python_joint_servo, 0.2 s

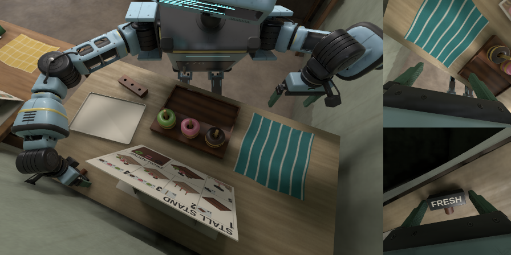R joints 130 57 -104 66 94 -81 45, 602 -511 816, 4 -4 -100, -60 -80 0, 100. L joints 145 57 -78 119 -64 110 -112, 402 261 1025, 0 0 -100, 0 -100 0, 110. Torso joints 304. Base. Camera 717 -70 1509, -42 1 -91, 1 100 0
right.servo_j([2.273, 0.995, -1.818, 1.143, 1.648, -1.422, 0.778])
right.gripper.move(0.100)
left.servo_j([2.524, 0.995, -1.354, 2.081, -1.120, 1.913, -1.954])
left.gripper.move(0.110)
torso.move(0.304)
base.move(0.000, 0.000, 0.000)

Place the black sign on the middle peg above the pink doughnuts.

right.gripper.move(0.093)
